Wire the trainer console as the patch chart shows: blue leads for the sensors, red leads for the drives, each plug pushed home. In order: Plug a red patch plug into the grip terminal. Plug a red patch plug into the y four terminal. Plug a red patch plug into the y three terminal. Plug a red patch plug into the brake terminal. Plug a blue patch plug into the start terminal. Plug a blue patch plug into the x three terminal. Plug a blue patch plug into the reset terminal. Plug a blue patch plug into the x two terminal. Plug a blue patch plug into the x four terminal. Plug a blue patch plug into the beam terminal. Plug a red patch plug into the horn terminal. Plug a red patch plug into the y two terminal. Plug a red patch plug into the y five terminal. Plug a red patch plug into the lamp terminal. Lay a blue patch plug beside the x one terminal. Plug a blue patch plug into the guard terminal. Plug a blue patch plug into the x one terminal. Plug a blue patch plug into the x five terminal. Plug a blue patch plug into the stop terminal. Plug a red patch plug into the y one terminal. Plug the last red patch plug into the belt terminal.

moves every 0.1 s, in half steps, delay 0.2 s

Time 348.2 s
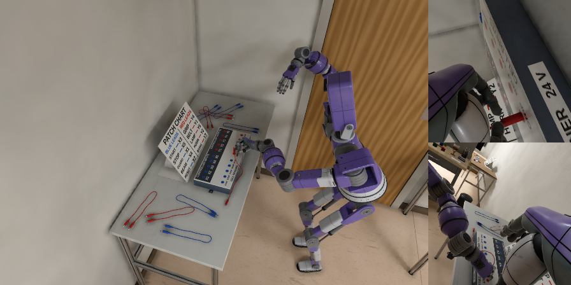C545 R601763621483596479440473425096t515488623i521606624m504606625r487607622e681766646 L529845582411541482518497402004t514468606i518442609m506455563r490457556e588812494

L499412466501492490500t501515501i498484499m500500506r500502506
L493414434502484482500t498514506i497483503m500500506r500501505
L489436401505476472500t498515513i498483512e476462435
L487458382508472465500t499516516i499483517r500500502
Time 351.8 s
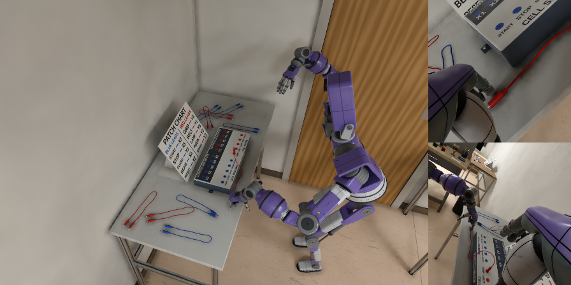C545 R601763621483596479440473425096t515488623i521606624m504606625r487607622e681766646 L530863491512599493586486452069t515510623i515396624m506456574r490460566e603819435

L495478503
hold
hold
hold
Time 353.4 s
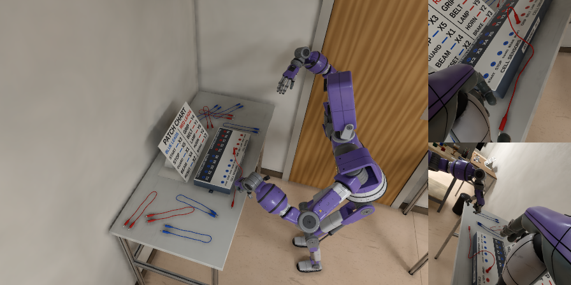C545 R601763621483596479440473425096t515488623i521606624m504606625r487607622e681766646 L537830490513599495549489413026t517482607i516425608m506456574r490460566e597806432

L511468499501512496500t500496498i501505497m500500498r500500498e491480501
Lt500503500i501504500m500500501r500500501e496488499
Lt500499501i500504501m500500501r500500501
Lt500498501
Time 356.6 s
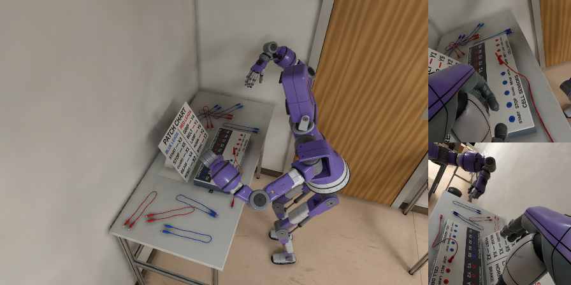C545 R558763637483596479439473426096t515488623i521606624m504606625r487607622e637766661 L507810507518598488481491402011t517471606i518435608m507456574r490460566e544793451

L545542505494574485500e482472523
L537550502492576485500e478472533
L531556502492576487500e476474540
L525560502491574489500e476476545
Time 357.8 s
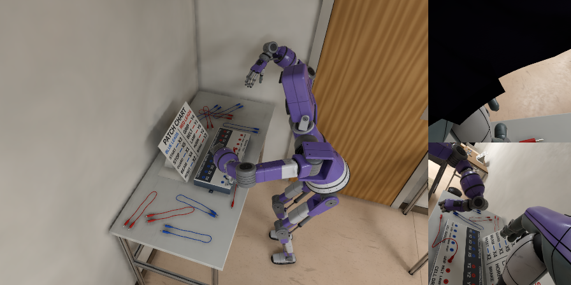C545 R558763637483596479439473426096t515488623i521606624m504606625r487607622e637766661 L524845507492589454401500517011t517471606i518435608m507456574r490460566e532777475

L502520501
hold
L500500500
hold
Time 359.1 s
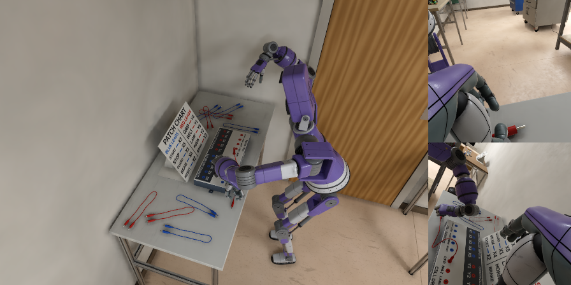C545 R558763637483596479439473426096t515488623i521606624m504606625r487607622e637766661 L522860497489588454403500524011t517471606i518435608m507456574r490460566e533782475

L499516502
L500512500
L500506500
hold
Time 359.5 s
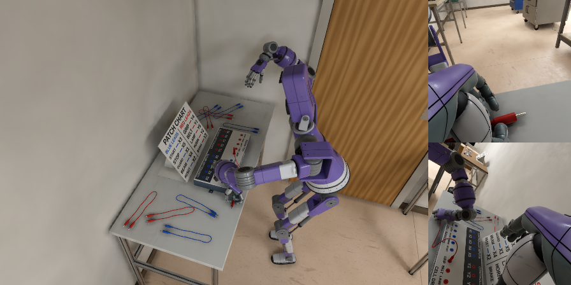C545 R558763637483596479439473426096t515488623i521606624m504606625r487607622e637766661 L522868498489588454403500524011t517471606i518435608m507456574r490460566e533786477

hold
hold
Lt500495500i500505500
hold
hold
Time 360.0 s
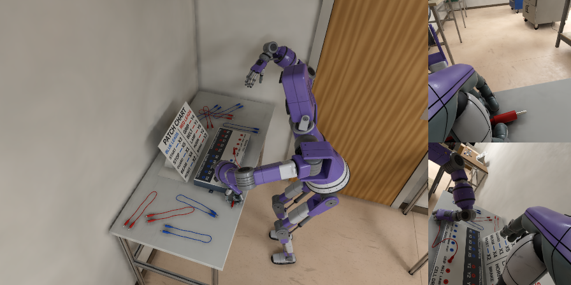C545 R558763637483596479439473426096t515488623i521606624m504606625r487607622e637766661 L522869498488588454403500524011t517471606i518435608m507456574r490460566e533787477

Li500505500
Lt500499500
Lt500498500i500505500
Lt500497500i500503500
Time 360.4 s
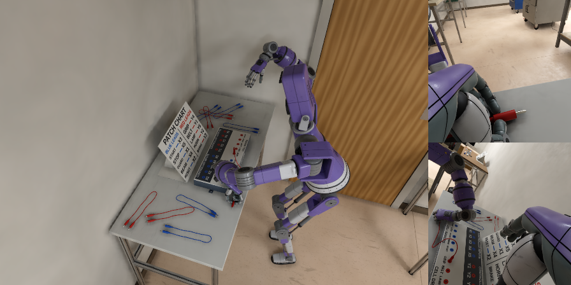C545 R558763637483596479439473426096t515488623i521606624m504606625r487607622e637766661 L522869498488588454403500524003t517466607i518441608m507456574r490460566e533787477

Lt500500499i500502499r500500499
Lt501497497i501504497m500500497r500500498
Lt501494495i501507495r500500497
Lt501493496m500500497r500500497
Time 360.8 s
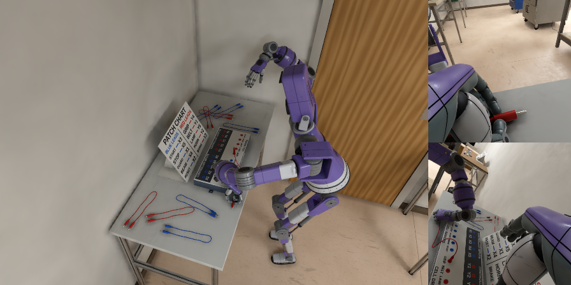C545 R558763637483596479439473426096t515488623i521606624m504606625r487607622e637766661 L522869498488588454403500524001t517466607i518443608m507456574r490460566e533787477

Lt501492497i502508496m500500497r500500497
Lt500495499i501506498m500500497r500500497
Lt500497499i500504499m500500497r500500497
Lm500500497r500500497
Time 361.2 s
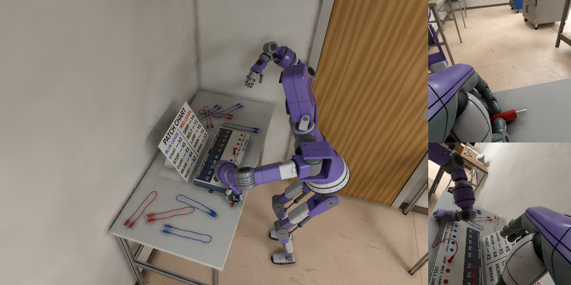C545 R558763637483596479439473426096t515488623i521606624m504606625r487607622e637766661 L522869498488588454403500524000t518465606i519444607m507456570r490460562e533787477

Li501503498m500500497r500499497
Lm500500497
hold
Lm500499499r500498499
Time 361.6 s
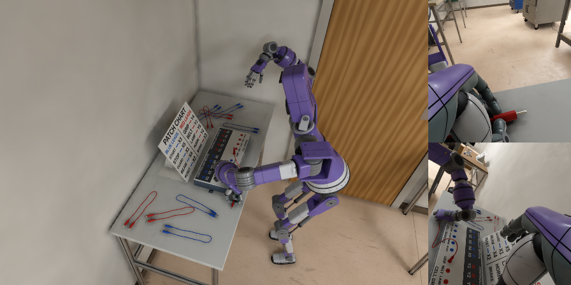C545 R558763637483596479439473426096t515488623i521606624m504606625r487607622e637766661 L522869498488588454403500524000t517465606i519444608m507456566r490459558e533787477

L500496500
L498490499
L500478500
L500460500
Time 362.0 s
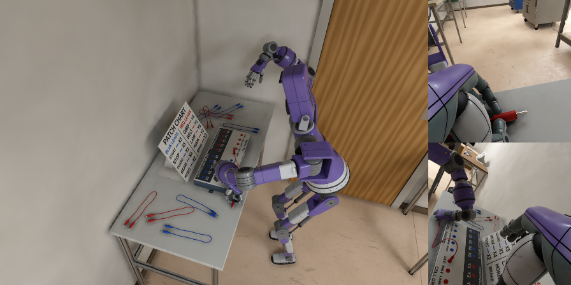C545 R558763637483596479439473426096t515488623i521606624m504606625r487607622e637766661 L522868498488588454403500524001t517465606i519444608m507455565r490457557e533787477

L501440504
L501424511504500499500e499452485
L500412525511498499500e500444487
L496400543517498499500t501496498i501504497m500500499e503440491
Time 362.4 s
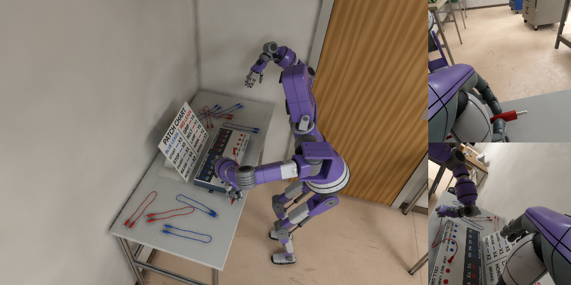C545 R558763637483596479439473426096t515488623i521606624m504606625r487607622e637766661 L522859498488588454403499524001t517465606i519444608m507455565r490457557e533782475

L497394560523498501500t501495498i501505497e503444499
L499402571527496501500t501494498i501506497r499500499e504450501
L500412580532496500500t501493497i501507496m500500499e502462507
L501416591535496501500i501508496e502464513
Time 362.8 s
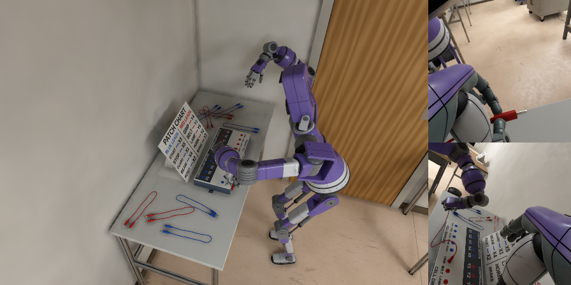C545 R558763637483596479439473426096t515488623i521606624m504606625r487607622e637766661 L522839508488593466403495523001t518465606i519444608m507455564r490457557e533770473

L503432598537496502500t501492496i501508495e500476519
L504446607539494503500i501509495e498484525
L501466614542492501500e496496530
L498484620544492502500
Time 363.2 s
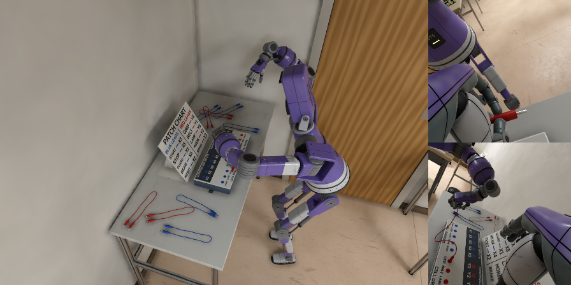C545 R558763637483596479439473426096t515488623i521606624m504606625r487607622e637766661 L522823528487599490402489518001t518465606i519444608m507455563r489457556e533763475

L495496621546492503500
L498506620546490503500e492530531
L496504617546488503500e493530527
L496504619546486503500e494532530
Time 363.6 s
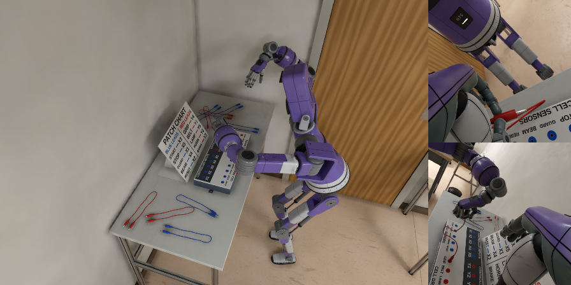C545 R558763637483596479439473426096t515488623i521606624m504606625r487607622e638765661 L522819553486597519402484508001t518465606i519444608m507455563r489457556e532764483

L494502618546486503500e496538530
L493502626547484503500e499542535
L491508626549482504500e498550537
L489510625549478504500e500554536
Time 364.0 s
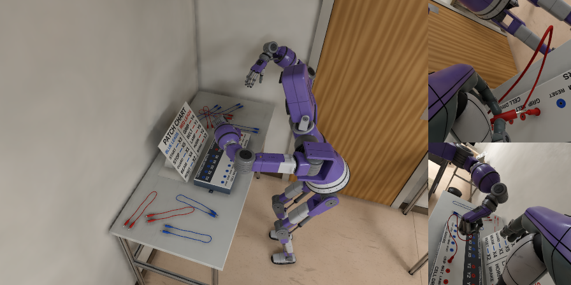C545 R558763637483596479439473426096t515488623i521606624m504606625r487607622e637766661 L521819579481587546402482493001t518465606i519444608m507455563r489457556e531770490

L483520619550476502500e505566535
L477534617550474502500e512580540
L467552609550470502500e519596542
L460566605552464501500e532612549
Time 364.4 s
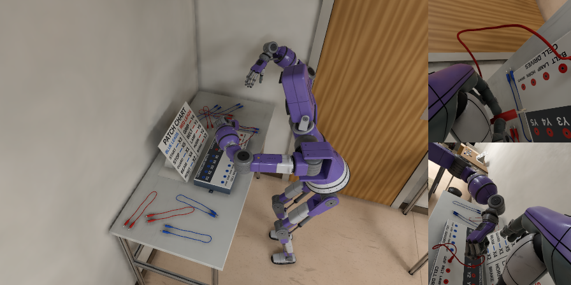C545 R558763637483596479439473426096t515488623i521606624m504606625r487607622e637766661 L518821605471567568405487473000t518465606i519444608m507455563r489457556e531781498

L464572581542468500500e540606545
L478578545525480500500e537586534
L489572520513490500500e529562520
L496554505e520538511
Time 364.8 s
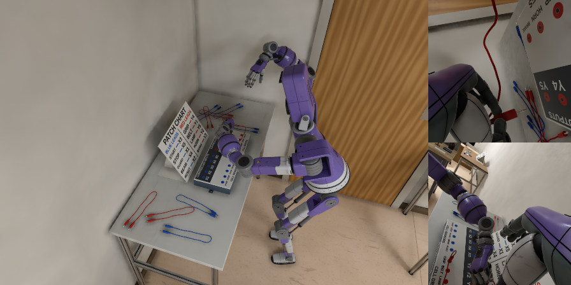C545 R558763637483596479439473426096t515488623i521606624m504606625r487607622e637766661 L510832624456545578413499452000t518465606i519444608m507455563r489457556e537800508

L499532502t500494498i501506497e513520506
Lt500497499i501504498e506508502
hold
Lm500500501r500500501
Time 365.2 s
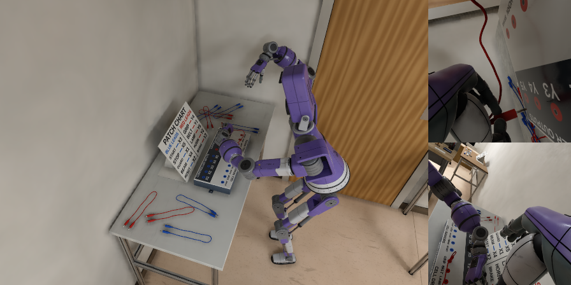C545 R558763637483596479439473426096t515488623i521606624m504606625r487607622e637766661 L509841626454542578414501449000t518465606i519444608m507455563r489457556e541809511

L501502498
hold
hold
hold
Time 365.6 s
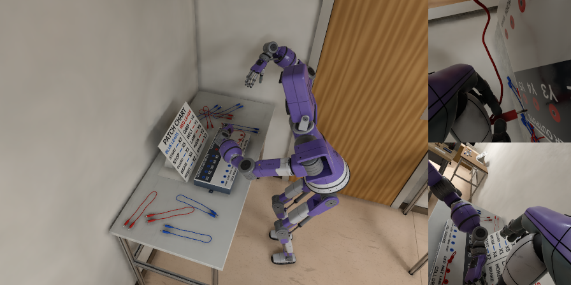C545 R558763637483596479439473426096t515488623i521606624m504606625r487607622e637766661 L509842625454542578414500449001t518466606i519444608m507455564r489457557e541810511

hold
hold
hold
hold
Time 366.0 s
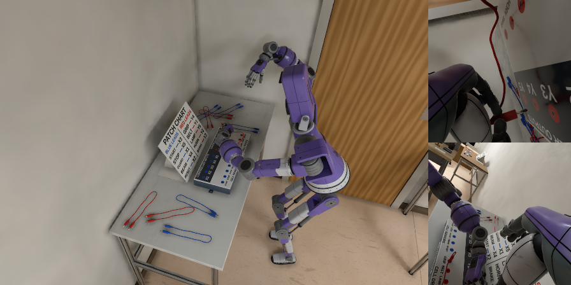C545 R558763637483596479439473426096t515488623i521606624m504606625r487607622e637766661 L509842625454542578414500449001t518466606i519444608m507455564r489457557e541810511

L504504495
L508508490
hold
hold
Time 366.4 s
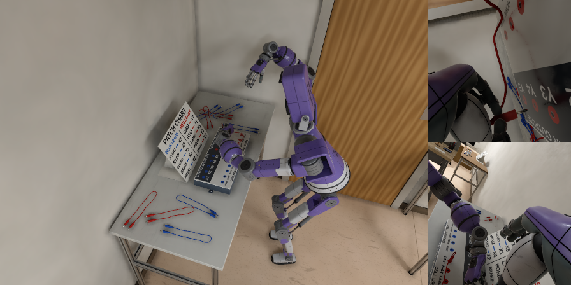C545 R558763637483596479439473426096t515488623i521606624m504606625r487607622e637766661 L510842625454542578414500449001t518466606i519444608m507455564r489457557e541810511

hold
L500502500
L501506498
L501508498
L498512499
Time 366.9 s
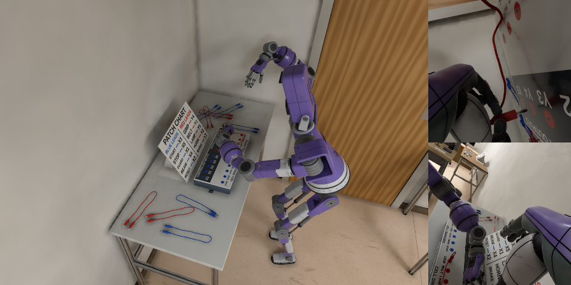C545 R558763637483596479439473426096t515488623i521606624m504606625r487607622e637766661 L510843624454542578414500449001t518466607i519444608m507455564r489457557e541811510

L500512500
L500510500
L501506498
L501504498
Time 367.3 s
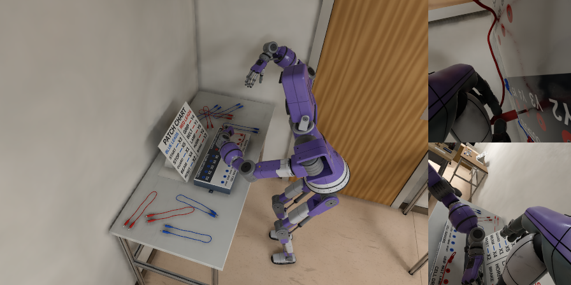C545 R558763637483596479439473426096t515488623i521606624m504606625r487607622e637766661 L510845624454542578414501449001t518466607i519444608m507455564r489457557e542812510

L501504498
L501506498
hold
Lt500496498i500505497
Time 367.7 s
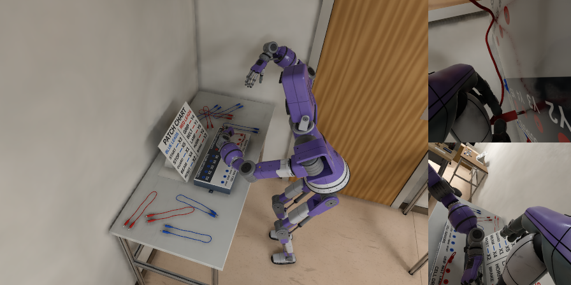C545 R558763637483596479439473426096t515488623i521606624m504606625r487607622e637766661 L511846624454542578414500449001t518466607i519444608m507455564r489457557e542813510

Lt501494498
Li501506496m500500499r500500499
Lt501495498i501505497
Lt501493497i502507496
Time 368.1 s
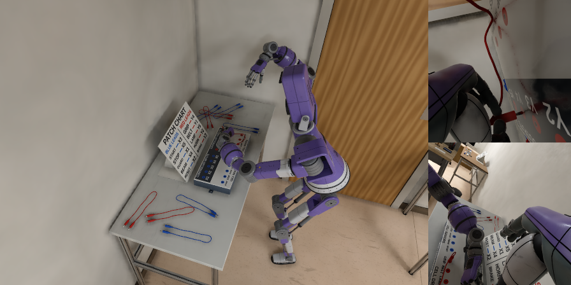C545 R558763637483596479439473426096t515488623i521606624m504606625r487607622e637766661 L511846623454542578414500449001t517466607i519444608m507455564r489457557e542813510

L500502500t501489494i502511493m500500501r500500501
L497506501t502484492i503515490
L497512501t502483490i501516488m499500500r501500500
L496516499498498499500m500500499
